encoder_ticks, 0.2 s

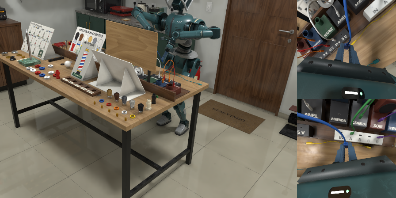R joints 112 7 -115 86 -94 66 59, 548 7 164, 44 -3 -90, 32 -93 19, 12. L joints 106 58 -107 114 -106 60 8, 518 220 168, 50 -15 -85, -72 -61 -32, 16. Torso joints 359. Base. Camera 2203 1553 872, -68 -59 -44, -67 74 4
3318,2129,739,3027,984,2799,2721,12,3252,2708,829,3347,844,2726,2135,16,359,0,0,2048

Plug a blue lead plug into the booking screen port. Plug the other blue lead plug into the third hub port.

3303,2108,720,2994,903,2754,2807,0,3228,2730,845,3357,806,2674,2228,0,359,0,0,2048
